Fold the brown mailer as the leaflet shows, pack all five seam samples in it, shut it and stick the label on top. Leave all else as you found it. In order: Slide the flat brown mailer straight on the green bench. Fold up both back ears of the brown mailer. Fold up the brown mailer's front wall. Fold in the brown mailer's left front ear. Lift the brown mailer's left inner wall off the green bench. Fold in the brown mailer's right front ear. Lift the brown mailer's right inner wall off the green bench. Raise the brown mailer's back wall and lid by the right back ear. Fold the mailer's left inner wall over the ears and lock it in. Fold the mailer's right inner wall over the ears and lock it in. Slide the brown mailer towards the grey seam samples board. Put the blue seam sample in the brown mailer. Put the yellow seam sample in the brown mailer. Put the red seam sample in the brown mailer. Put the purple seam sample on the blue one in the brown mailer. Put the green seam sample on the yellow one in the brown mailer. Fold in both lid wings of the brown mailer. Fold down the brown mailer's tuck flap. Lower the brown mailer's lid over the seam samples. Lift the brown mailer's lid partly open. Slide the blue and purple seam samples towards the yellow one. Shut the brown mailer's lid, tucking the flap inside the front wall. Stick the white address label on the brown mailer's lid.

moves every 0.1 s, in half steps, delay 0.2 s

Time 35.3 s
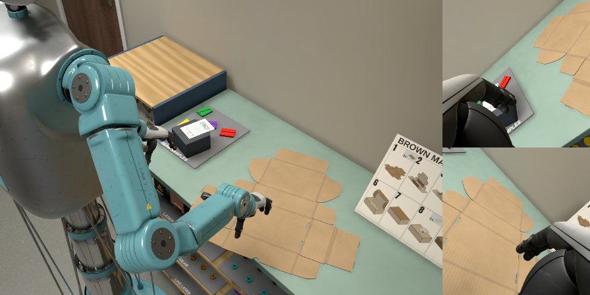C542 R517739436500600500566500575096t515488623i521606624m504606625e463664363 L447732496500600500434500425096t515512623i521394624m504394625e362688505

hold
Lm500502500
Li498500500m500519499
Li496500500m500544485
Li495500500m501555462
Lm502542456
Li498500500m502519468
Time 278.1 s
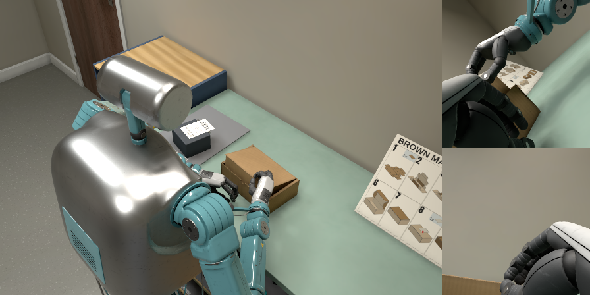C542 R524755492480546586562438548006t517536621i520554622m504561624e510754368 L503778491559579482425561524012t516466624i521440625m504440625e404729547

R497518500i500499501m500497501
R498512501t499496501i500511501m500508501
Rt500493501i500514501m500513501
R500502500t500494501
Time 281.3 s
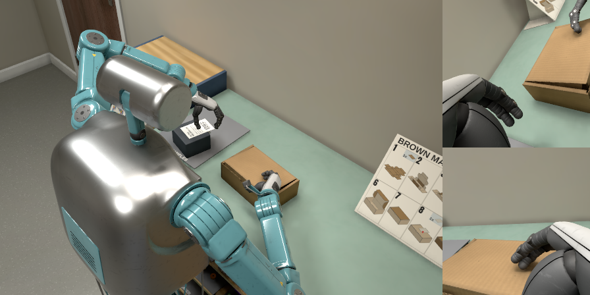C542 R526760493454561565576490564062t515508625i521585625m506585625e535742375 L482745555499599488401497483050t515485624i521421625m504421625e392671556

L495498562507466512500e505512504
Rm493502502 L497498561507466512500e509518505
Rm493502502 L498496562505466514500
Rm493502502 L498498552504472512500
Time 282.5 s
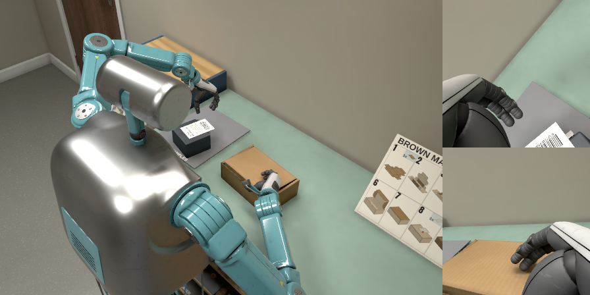C542 R525759494453562563576492564057t515511625i521582625m504585626e536742375 L481744573493599488417488445050t515485624i521421625m504421625e394675558

R521456484502506506500t500506500i500496500m500499500e520476487 L522506463476486473500
R548478470506512508500t500501500i500499500m500498500e512472460 L520506464475486474500
R568496460510518510500t500503500i500497500m500498500e497474444 L520510464476486476500
R573504454512522509500t500499500i500501500m500499500e488476439 L521508466478486474500
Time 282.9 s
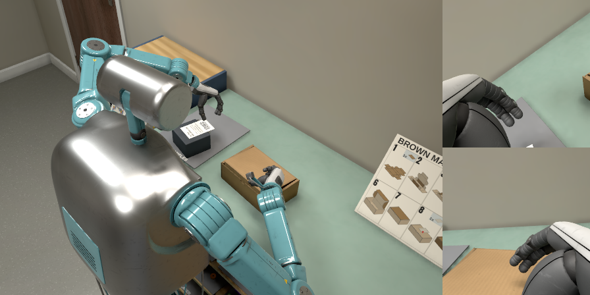C542 R530751490453559566580495560049t515515624i521578625m504581625e539738372 L487745564514595471422493438050t515485624i521421625m504421625e390679558

R568510457512522509500 L522508463476486473500
R555522467510522510500 L522510463475486474500
R544536478511522511500 L520514464476484476500
R536546487511522511500 L520516464478484474500
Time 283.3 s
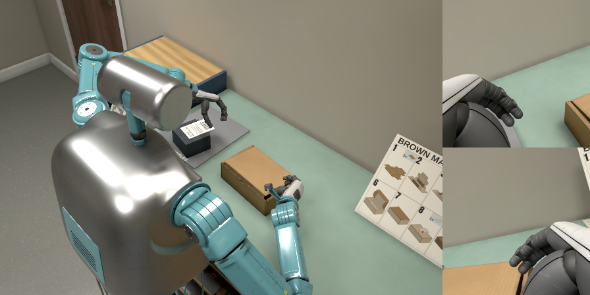C542 R545753482461550578589497546050t515515624i521579625m504580625e536735361 L492747556535584458428496431050t515485624i521421625m504421625e388684558

R524542492509520508500 L517522464479484473500
R510524497 L517528464481484472500
L514532466481482472500
L511534469484482472500
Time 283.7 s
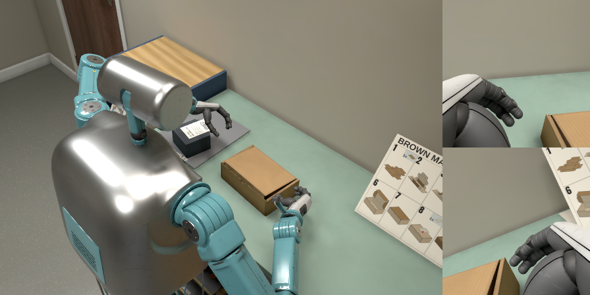C542 R550760480469542585594500535050t515515624i521579625m504580625e526742360 L497751548555568451435498424050t515485624i521421625m504421625e386696557

L510538470485482474500
L511540469485482474500e488596461
L511540471486482475500
L507526482491488485500
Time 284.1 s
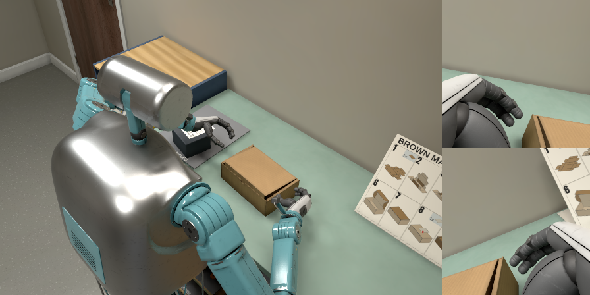C542 R550760480469542585594500534050t515515624i521579625m504580625e526742360 L500757541573549453445500416050t515485624i521421625m504421625e383716550

hold
hold
hold
R487508503500502500500 L501510492
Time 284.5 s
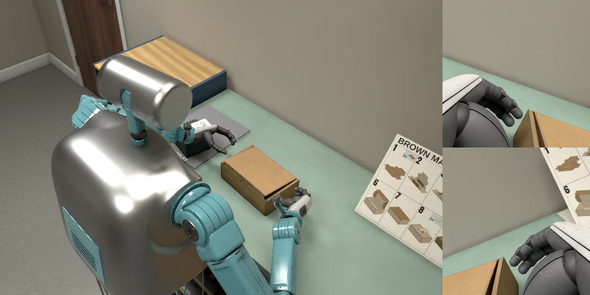C542 R550760480469542585594500534050t515515624i521579625m504580625e526742360 L502760539578542455450500413050t515485624i521421625m504421625e382724546

R476514506 L502516483500502500500
R476512508 L504514482
R481508512 L508506484
R485504514 L512504486
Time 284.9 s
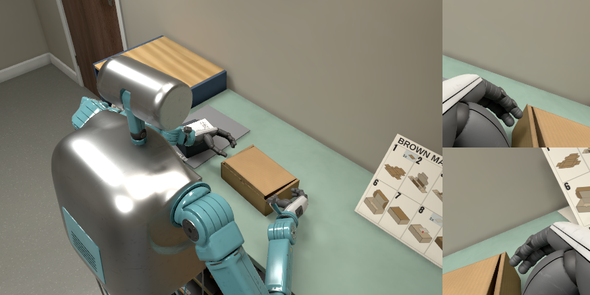C542 R547762482470542585594500534050t515515624i521579625m504580625e522745361 L502763536578542454449500414050t515485624i521421625m504421625e383726545

R490500513 L510500487
R493490511 L507492492t500501500
R496482508 L506482495
R501476507t503498501 L508474497t502503500
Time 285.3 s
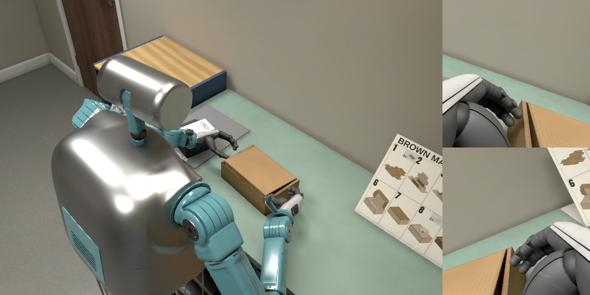C542 R545762484470543585594500534049t513516624i521579625m504580625e521747363 L503762534578542454449500414048t514483624i521421625m504421625e384727545

R504472505 L507472502t502503500
R506468505500502500500 L508468507
R509464508t502499500 L509464505
R513460510t502499500 L512460509
